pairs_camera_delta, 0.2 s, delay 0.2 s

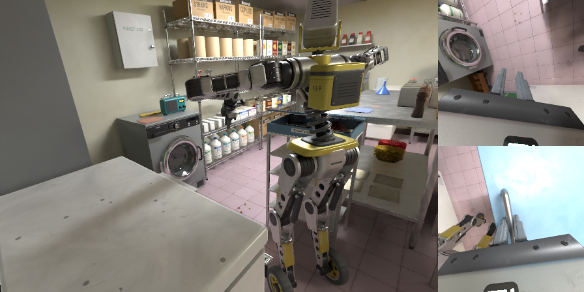R 548 -229 1340, -13 85 50, 64 -31 70, 13. L 50 -124 1280, -7 72 69, 30 68 -67, 22. Base. Camera 1266, -6 -94 -34

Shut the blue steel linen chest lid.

R: position x=-8 y=+45 z=+8 rotation rx=-0.5 ry=-0.9 rz=-0.4 grip=-13 | L: position x=+0 y=+0 z=+0 | base forward=+0 left=+0 turn_left=+0.0
